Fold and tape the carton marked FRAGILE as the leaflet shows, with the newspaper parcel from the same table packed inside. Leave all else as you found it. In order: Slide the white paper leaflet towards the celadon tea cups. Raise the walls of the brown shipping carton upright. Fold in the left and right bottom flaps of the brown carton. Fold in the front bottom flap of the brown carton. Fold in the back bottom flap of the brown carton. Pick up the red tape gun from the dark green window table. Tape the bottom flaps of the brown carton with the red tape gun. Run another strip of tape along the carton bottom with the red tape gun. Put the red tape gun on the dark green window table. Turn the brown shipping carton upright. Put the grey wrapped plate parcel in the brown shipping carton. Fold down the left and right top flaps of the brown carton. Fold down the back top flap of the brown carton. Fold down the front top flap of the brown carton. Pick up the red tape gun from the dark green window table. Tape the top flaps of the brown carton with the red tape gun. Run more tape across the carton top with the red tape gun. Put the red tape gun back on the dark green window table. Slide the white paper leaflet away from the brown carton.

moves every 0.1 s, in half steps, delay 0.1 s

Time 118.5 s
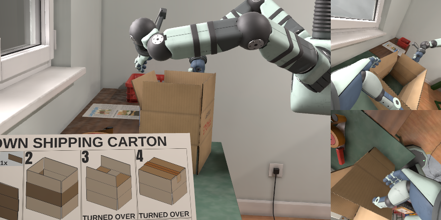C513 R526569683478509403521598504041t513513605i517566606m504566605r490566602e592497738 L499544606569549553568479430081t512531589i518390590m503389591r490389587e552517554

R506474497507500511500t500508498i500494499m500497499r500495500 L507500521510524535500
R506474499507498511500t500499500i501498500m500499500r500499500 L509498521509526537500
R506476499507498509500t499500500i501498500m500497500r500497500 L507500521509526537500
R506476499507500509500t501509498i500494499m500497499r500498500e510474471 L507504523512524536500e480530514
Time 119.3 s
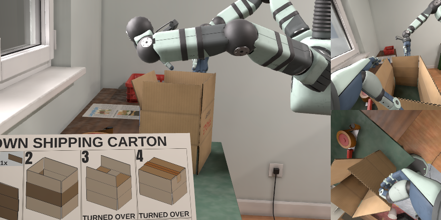C513 R528558681476516404507599515010t513531602i517552604m503557604r490558602e600486731 L499546614551577539536523409081t512531589i518390590m503389591r490389587e547520560

R503498494 L509512525511526538500e493508505
R501506494 L509512523511524538500e495504505
R501508496 L509512521509524537500e495504507
R501510494 L509510521509526537500e495508505
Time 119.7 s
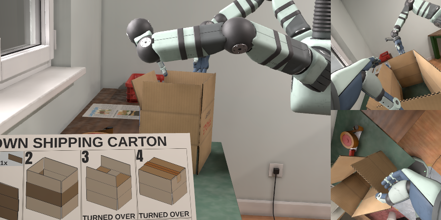C513 R528558679477517404505598517024t512521605i517557605m504557605r490558602e599486730 L499548619535586537509537407081t512531589i518390590m503389591r490389587e546519563

R501510494 L509512521510526535500e496506501
R501510494 L507536521507516523500e496506503
R501508496 L509558521e493510509
L508546513e493512505
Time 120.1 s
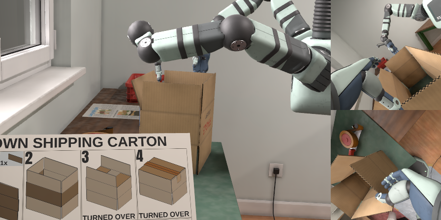C513 R527560678477517404505598517024t512521605i517557605m504557605r490558602e598486729 L499554623522590538488542410081t512531589i518390590m503389591r490389587e545518565

R502502500
L506502503
hold
L507500505
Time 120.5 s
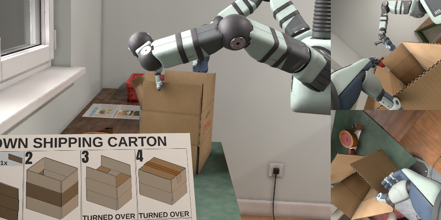C513 R527560677477517404505598517024t512521605i517557605m504557605r490558602e597486729 L499558624522590538488542410081t512531589i518390590m503389591r490389587e545518566

R499500490 L510500513
R497500477502500502500 L513500526
R494500465508500499500 L514502536496500501500
R493500457514500498500 L517504542494500501500
